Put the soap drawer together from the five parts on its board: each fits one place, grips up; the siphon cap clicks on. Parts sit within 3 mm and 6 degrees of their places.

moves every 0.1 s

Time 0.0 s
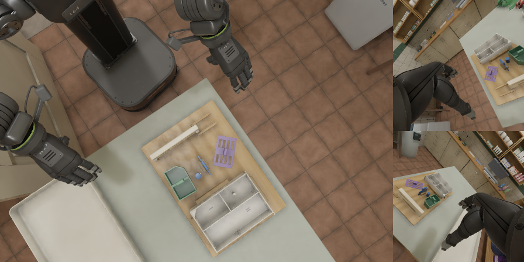C585 R440652256501600500571499429080t513490603i518589604m503590605r489590602l476588586e349612289 L518658303499600500430499571081t513510603i518411604m503410605r489410602l476412586e522626393

R500499502 L500499501
B500502498
B501507494
R500499502 L500500502 B502513488
B503520482
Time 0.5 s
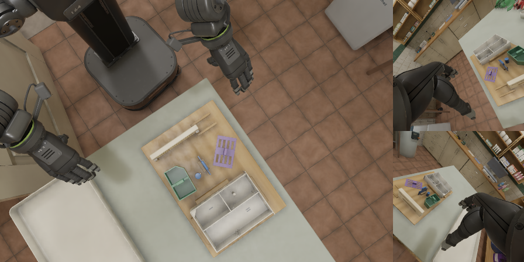C585 R439652257501600500569499427080t513490603i518589604m503590605r489590602l476588586e350612292 L519658302499600501432499573081t513510603i518411604m503410605r489410602l476412586e524626393

B505527476
B506534470
B507540464
B508545459
B510550455
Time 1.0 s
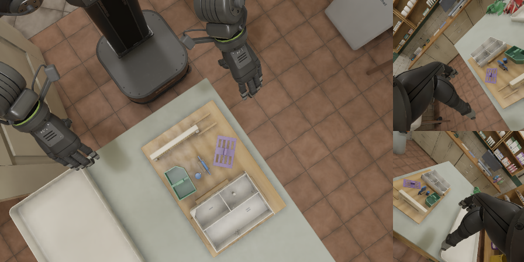C585 R439652265501600500559499419080t513490603i518589604m503590605r489590602l476588586e355612310 L524658300499600501441499581081t513510603i518411604m503410605r489410602l476412586e540626389

B511555451
B511559447
B512563443
B513566440
B514568438
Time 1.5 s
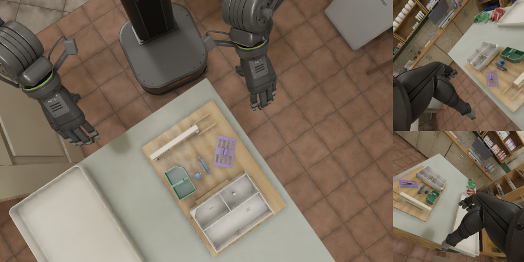C585 R442652278501600500541499409080t513490603i518589604m503590605r489590602l476588586e368612338 L532658294500600501460499591081t513510603i518411604m503410605r489410602l476412586e565626379

B514570437
B515572435
B515572435
B515572435
B515571436
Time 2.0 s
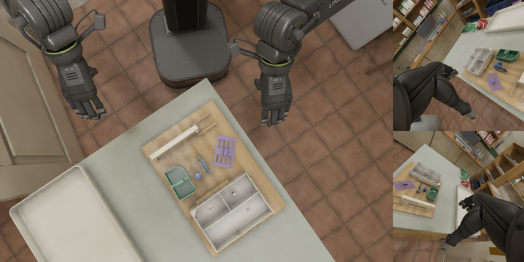C585 R449652292500600499518499402080t513490603i518589604m503590605r489590602l476588586e391612368 L540658286500600501483499598081t513510603i518411604m503410605r489410602l476412586e592626360

B514570436
B514568438
B513565441
B512562444
B511558448
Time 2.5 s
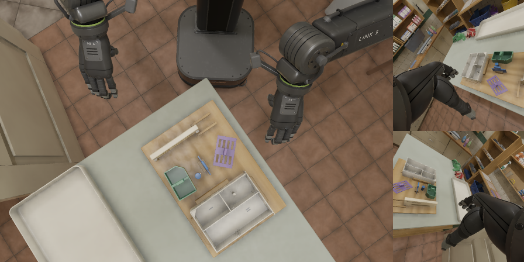C585 R457652303500600499496499400080t513490603i518589604m503590605r489590602l476588586e418612390 L545658277500600501505499600081t513510603i518411604m503410605r489410602l476412586e612626337

B510554452
R499500501 B509549456
B508544460
B507538466
B506532472
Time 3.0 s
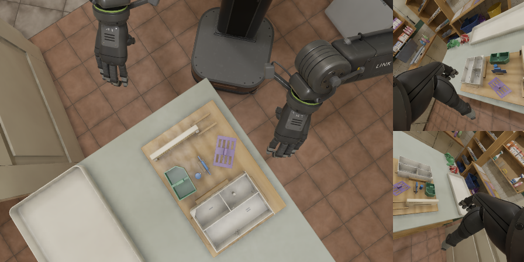C585 R464652309500600499481499402080t513490603i518589604m503590605r489590602l476588586e440612402 L547658270500600501520499598081t513510603i518411604m503410605r489410602l476412586e623626318

B504525477
B503519483
B502512489
hold
hold
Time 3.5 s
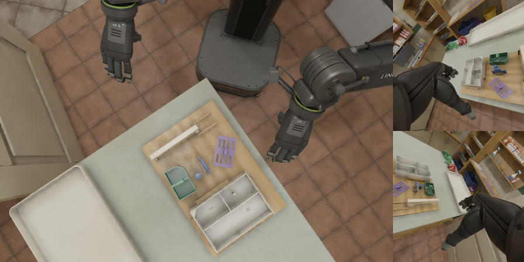C585 R466652310500600499476499403080t513490603i518589604m503590605r489590602l476588586e447612405 L548658268500600501524499597081t513510603i518411604m503410605r489410602l476412586e626626312

hold
hold
hold
hold
B501501499
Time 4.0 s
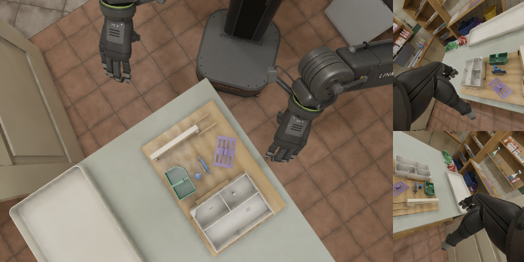C585 R466652310500600499476499403080t513490603i518589604m503590605r489590602l476588586e447612405 L547658268500600501524499597081t513510603i518411604m503410605r489410602l476412586e626626312

B503507494
B507515486
B511523478
B515530471
B519537464
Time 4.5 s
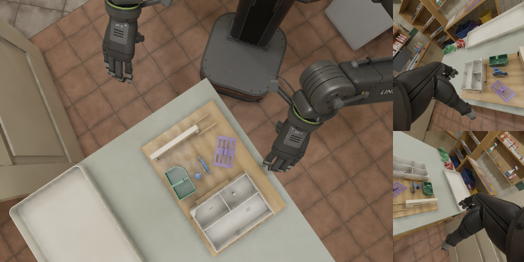C585 R468652310500600499469499405080t513490603i518589604m503590605r489590602l476588586e455611405 L546658261500600501531499595081t513510603i518411604m503410605r489410602l476412586e628626301

B522543457
B525549452
B528553448
B531557444
B532560441
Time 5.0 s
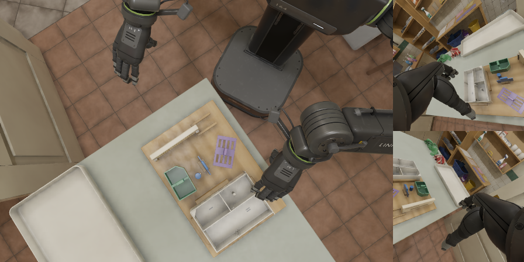C585 R473652308500600499452499413080t513490603i518589604m503590605r489590602l476588586e477612404 L540658245500600501549499587081t513510603i518411604m503410605r489410602l476412586e628626270

B533562439
B534563438
B534562438
B532561440
B531558442
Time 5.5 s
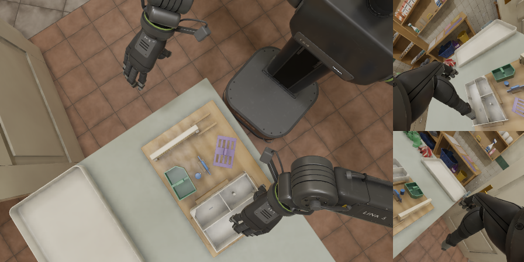C585 R479652304500600499433499426080t513490603i518589604m503590605r489590602l476588586e505612397 L530658227501600501567499574081t513510603i518411604m503410605r489410602l476412586e621626232

B529555445
B527551450
B524546455
B521540461
B517533468
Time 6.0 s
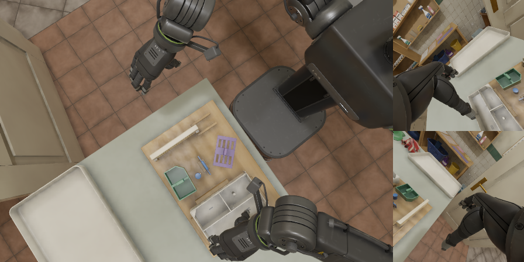C585 R482652299500600500421499438080t513490603i518589604m503590605r489590602l476588586e525612387 L520658216501600501579499561081t513510603i518411604m503410605r489410602l476412586e610626204

B513526475
B509518482
B504510490
hold
hold
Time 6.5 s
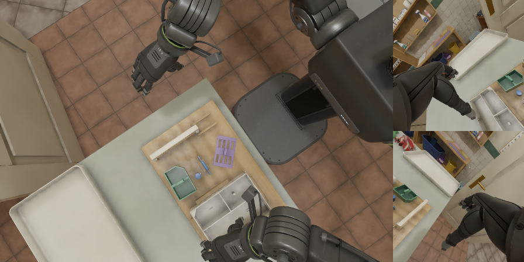C585 R483652299500600499419499442080t513490603i518589604m503590605r489590602l476588586e531612383 L517658214501600501582499558081t513510603i518411604m503410605r489410602l476412586e605626195

hold
hold
hold
hold
hold
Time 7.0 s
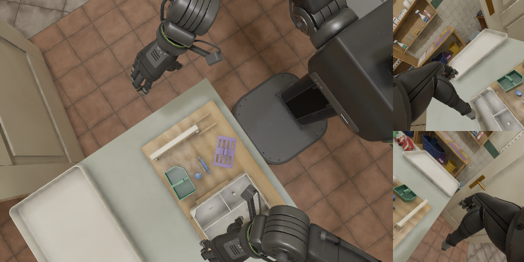C585 R483652299500600499419499442080t513490603i518589604m503590605r489590602l476588586e531612383 L517658214501600501582499558081t513510603i518411604m503410605r489410602l476412586e605626196

hold
hold
hold
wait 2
Lr500506501l500501500
Li501500500m501500500r500528499l501515506
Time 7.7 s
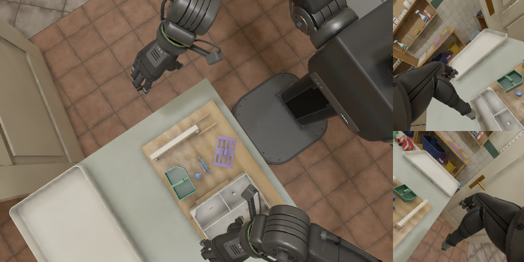C585 R483652299500600499419499442080t513490603i518589604m503590605r489590602l476588586e531612383 L517658214501600501582499558081t513510603i518411604m503410605r489413603l476413586e605626196

Li502500500r501552479l504541500
Lm502500500r502549457l506553479
Lr500529459l504539462
Lr500505475l502516465
Lr501500493l500500483
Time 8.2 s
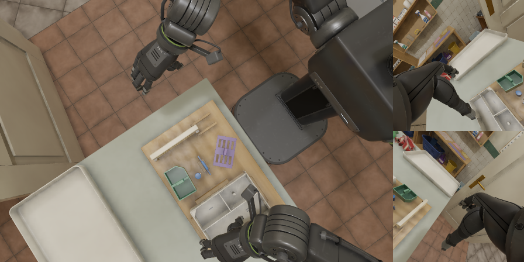C585 R483652299500600499419499442080t513490603i518589604m503590605r489590602l476588586e531612383 L517658214501600501582499558081t513511603i520411604m505410605r491466560l482468554e605626196

Ll500500494
L501500501500502500500t500495501i500508501m500505500r501500496l501500497
L499501502500505500500t500490501i500513501m500511500e501496502
L497502504500509500500t500489501i500514501m500512500e502493503
L495503505500513500500t500487500i500511500m500512500e503491504
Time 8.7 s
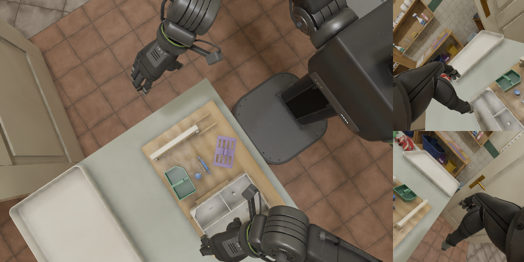C585 R483652299500600499419499442080t513490603i518589604m503590605r489590602l476588586e531612383 L516659215501600500585499553065t513500605i520425606m505421605r492466555l482468550e605625196

L494504506500515500500t500488500i500511500m500512500e501495502
L493506507500516501500t500488500i500511500m500512500e499500500
L492508507500518501500t500495500i500501500m500502500
L492510508500519501500t501482498i500507499m500508499r500500499l500499499
L491512508501520500500t500498500i500502500m500504500r499500500l500499500
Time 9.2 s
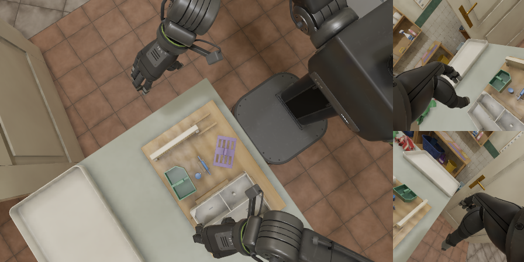C585 R483652299500600499419499442080t513490603i518589604m503590605r489590602l476588586e531612383 L512662218501600500595499531036t513483604i520436605m505434605r492466555l482467550e605625196

L491514509501521500500t500498500m500505500
L491516509501522500500r500500501l500500501
L490518509500522501500
L489520510500523501500
L489523510500523501500
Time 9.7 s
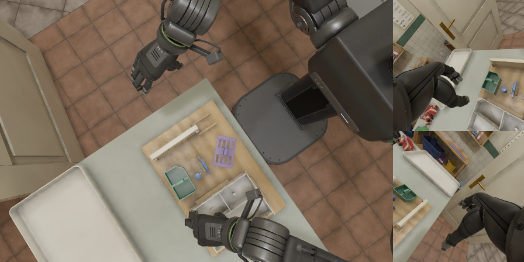C585 R483652299500600499419499442080t513490603i518589604m503590605r489590602l476588586e531612383 L508669221501600500600499501036t513485604i520437606m505437605r492466556l482467550e602632194

L489525510500524501500e486520500
L488526511500524501500
L488527511500524500500
L487528511501524500500
L487529511501524500500
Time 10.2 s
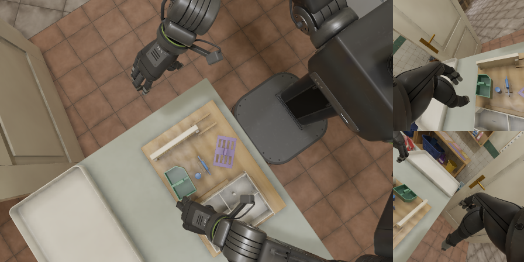C585 R483652299500600499419499442080t513490603i518589604m503590605r489590602l476588586e531612383 L503680226501600500595499468036t513485604i520437606m505437605r492466556l482467550e596641195

L487529511501524501500
L488529511500523501500
L488529511500523501500
L488529512500522501500
L489529511500522501500
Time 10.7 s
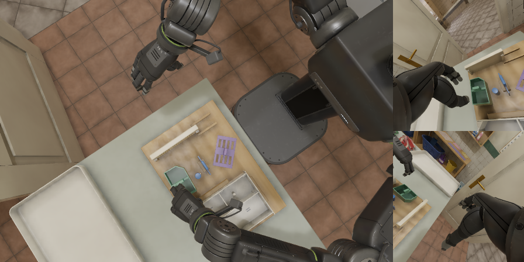C585 R483652299500600499419499442080t513490603i518589604m503590605r489590602l476588586e531612383 L497692230501600500580499440036t513485604i520437606m505437605r492466556l482467550e588652199

L489528511500521501500
L490530510500520500500
L490531510500518500500
L491532510500517500500
L492531509500516501500
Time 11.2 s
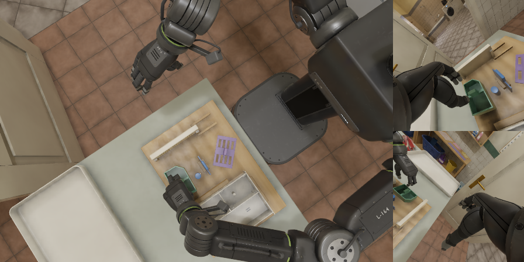C585 R483652299500600499419499442080t513490603i518589604m503590605r489590602l476588586e531612383 L493704234501600500561499421036t513485604i520437606m505437605r492466556l482467550e579661207

L493530508500514501500
L495524506500511501500
L497515504500507500500
hold
hold
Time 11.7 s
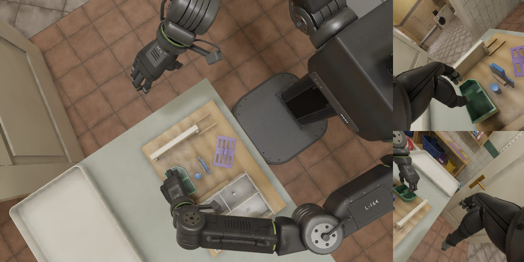C585 R483652299500600499419499442080t513490603i518589604m503590605r489590602l476588586e531612383 L490712236501600500551500414036t513485604i520437606m505437605r492466556l482467550e573666214

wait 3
L502499500
L502500500
L502504499
L501510499499500501500
L501517499e497506504
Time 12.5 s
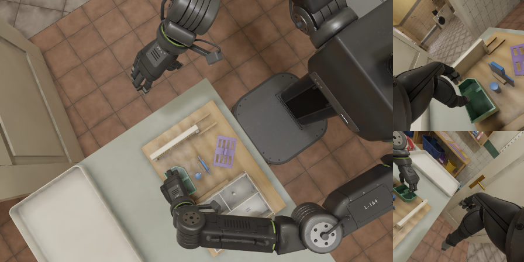C585 R483652299500600499419499442080t513490603i518589604m503590605r489590602l476588586e531612383 L490714236501600500551499414036t513485604i520437606m505437605r492466556l482467550e573667215

L501521499e497507505
L502522499
L502520500
L502514500
hold
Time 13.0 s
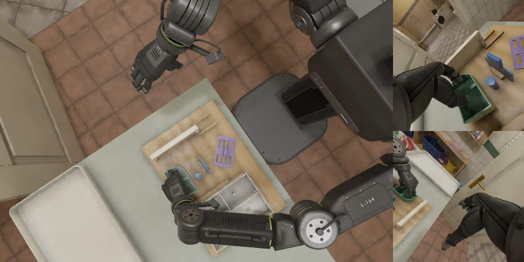C585 R483652299500600499419499442080t513490603i518589604m503590605r489590602l476588586e531612383 L490721236500600499551499414036t513485604i520437606m505437605r492466556l482467550e573670216

hold
hold
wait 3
L503499500
L504498500
hold
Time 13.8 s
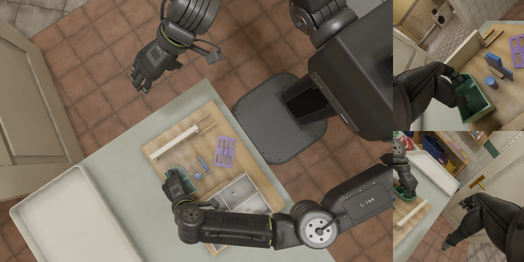C585 R483652299500600499419499442080t513490603i518589604m503590605r489590602l476588586e531612383 L490722235500600499551499414036t513485604i520437606m505437605r492466556l482467550e573671216

hold
hold
hold
Lt500495500i500506500m500505500
hold
Li500506500m500505500
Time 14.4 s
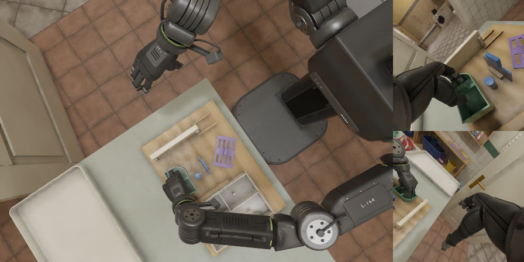C585 R483652299500600499419499442080t513490603i518589604m503590605r489590602l476588586e531612383 L490722236500600499551499414027t513481604i520441606m505441605r492466556l482467550e574671215

Lt500496500i500506500m500505500
Lt500496500i500506500m500505500
Lt500496500i500506500m500505500
Lt500496500i500506500m500505500
Lt500496500i500506500m500505500
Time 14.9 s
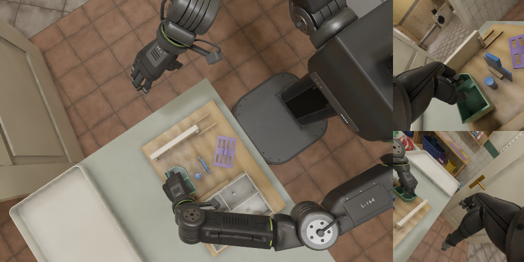C585 R483652299500600499419499442080t513490603i518589604m503590605r489590602l476588586e531612383 L490722236500600499551499414014t513476605i520450606m505448605r492466556l482467550e573671215

Lt500496500i500507500m500505500
Lt499495500i500507500m500505500
Lt499495500i500506499m500505500
Lt499500500i500502499m500505500
Lt500497499i499503499m500502500
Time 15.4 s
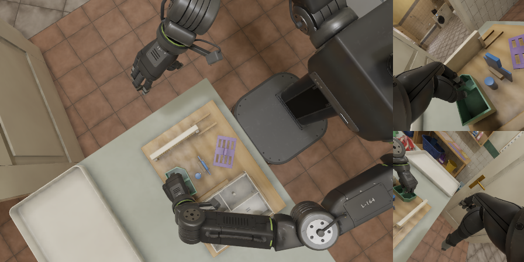C585 R483652299500600499419499442080t513490603i518589604m503590605r489590602l476588586e531612383 L491722236500600499551499414007t512475605i521455606m505454606r492466556l482467550e573671215

Lt501486495i498509497m499504497r500500499l500500499
Lt503475490i497513495m499508494r500500497l500500498
Lt504468485i495517492m499513492
Ll501500498
Lr500500498l501500498
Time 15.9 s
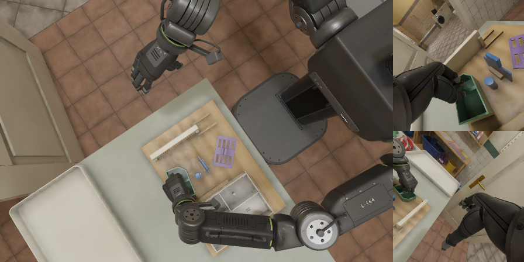C585 R483652299500600499419499442080t513490603i518589604m503590605r489590602l476588586e531612383 L490722236500600499551499414004t511472604i521457606m503454605r492466553l482467548e574671215

Li494515493r500500498
Lt506470486r500500498l500500498
hold
Lr500500498l500500498
hold
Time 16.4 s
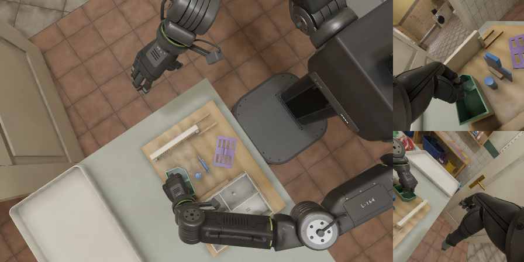C585 R483652299500600499419499442080t513490603i518589604m503590605r489590602l476588586e531612383 L491722236500600499551499414004t511472604i521457606m503455605r492466550l482467545e574671215

L502495500
L501487500i494516492r500499498l500499498
L501479499
L501473499
L502470499
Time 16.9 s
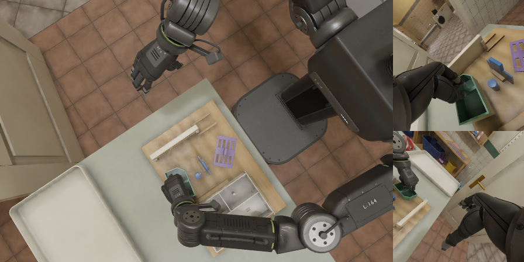C585 R483652299500600499419499442080t513490603i518589604m503590605r489590602l476588586e531612383 L490716235500600499551499414004t511473604i521457606m503455605r492465548l482466543e574668215

L503470499i494516492r499499499l500499499
L504472498500498500500
L506473495500494500500
L509475493500489500500
L511478490500483500500e519484475
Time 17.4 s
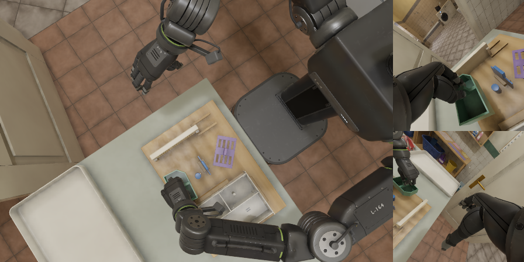C585 R483652299500600499419499442080t513490603i518589604m503590605r489590602l476588586e531612383 L492705234500600499557499418004t511473604i520457606m503455605r491465547l482465543e576663211

L513484489500480500500
L513491490500480500500
L512496491501480500500
L511498491501480500500
L511499491501480500500
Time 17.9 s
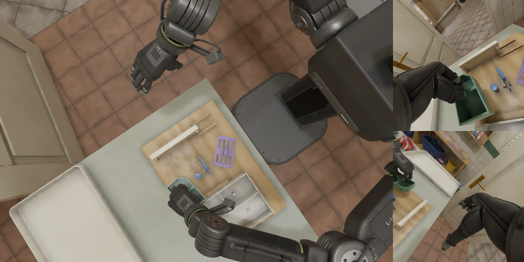C585 R483652299500600499419499442080t513490603i518589604m503590605r489590602l476588586e531612383 L496702230501600499578499437004t511473604i520457606m503455605r491465547l482465543e584658201

L510499491500480500500
L510499491500480500500
L510499492500479500500
L510499492500479500500t507469485i495517491r500499500e514486491
L510498493500478500500e512484493
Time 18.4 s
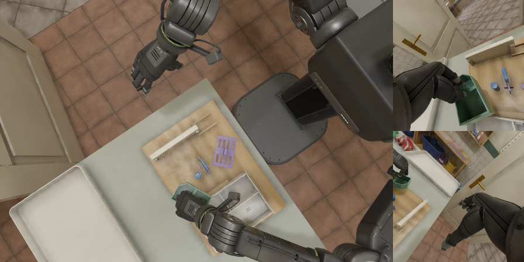C585 R483652299500600499419499442080t513490603i518589604m503590605r489590602l476588586e531612383 L499702226501600499592499462004t511472604i520457606m503455605r491464547l482465543e591654196

L510499492500478500500e512483494
L510499492500478500500
L509499492500479501500
L509499493500479501500
L509500493500479500500
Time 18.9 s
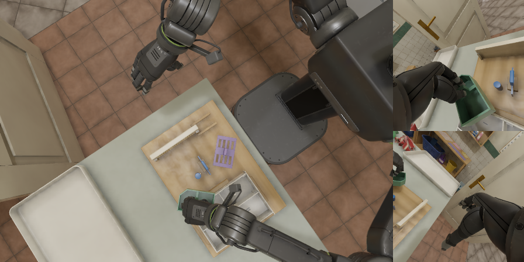C585 R483652299500600499419499442080t513490603i518589604m503590605r489590602l476588586e531612383 L502702223501600499600499491004t512472604i519456606m503455605r491464547l482465543e595648194

L509500492500478500500
L509500492500479500500t505470486i495519491
L509500492500479500500
L509499492500479500500
L509499492500480500500e500491502
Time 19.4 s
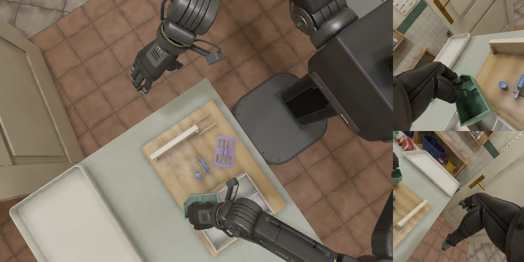C585 R483652299500600499419499442080t513490603i518589604m503590605r489590602l476588586e531612383 L505702220501600500598499520004t512472604i521457606m503455605r491464547l482465543e596646193

L509499492500480500500e500492502
L509499493500481500500t504470485i494519490
L509498493500482500500
L510499493500483500500
L510500492499483500500
